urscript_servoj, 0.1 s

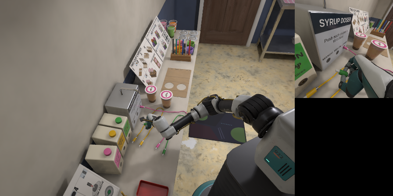R joints -14 46 94 -1 -80 136, 333 -607 76, 40 -19 -90, -42 -91 0, 3, tips 18 34 106, 18 58 108, 6 45 62, -10 43 55, -22 42 51. Torso joints 423. Base. Camera 512 68 1099, -20 -65 -74, -91 40 -10
servoj([-0.2492, 0.7962, 1.6447, -0.0096, -1.3955, 2.3705])
rq_move(248)
set_thumb([0.018, 0.034, 0.106])
set_index([0.018, 0.058, 0.108])
set_middle([0.006, 0.045, 0.062])
set_ring([-0.010, 0.043, 0.055])
set_little([-0.022, 0.042, 0.051])
set_torso([0.423])
set_base([0.000, 0.000, 0.0000])

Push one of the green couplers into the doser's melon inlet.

servoj([-0.1620, 0.7937, 1.4922, 0.0106, -1.4088, 2.4168])
rq_move(255)
set_thumb([0.020, 0.047, 0.098])
set_index([0.022, 0.045, 0.100])
set_ring([-0.010, 0.044, 0.055])
set_little([-0.021, 0.041, 0.051])
set_base([0.000, 0.000, 0.0005])
